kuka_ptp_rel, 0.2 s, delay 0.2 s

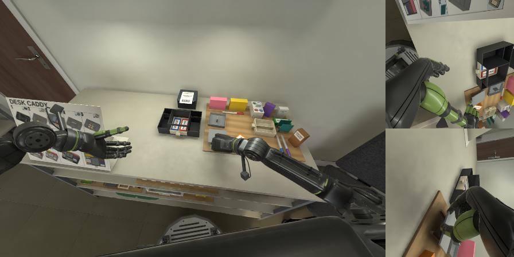R joints 12 51 -37 121 34 -43 -37, 444 -184 52, 61 -16 -78, 26 97 0, 12, tips 15 28 124, 15 66 125, 6 44 64, -10 41 57, -21 41 52. L joints 53 77 -61 121 96 -51 137, 427 191 206, 28 -93 -24, -11 -28 95, 96, tips 15 12 123, 21 -106 124, 4 -106 125, -13 -107 122, -28 -104 102. Torso joints 453. Base. Head -8 50. Camera 98 -10 617, 63 -9 -77, -14 -99 0

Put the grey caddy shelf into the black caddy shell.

R: PTP_REL {A1 1.59, A2 0.79, A3 0.44, A4 1.54, A5 1.52, A6 -1.97, A7 0.58}
R: GRIP(0.1)
R: SET_ring({ring_x -0.5, ring_y 1.5, ring_z -0.9})
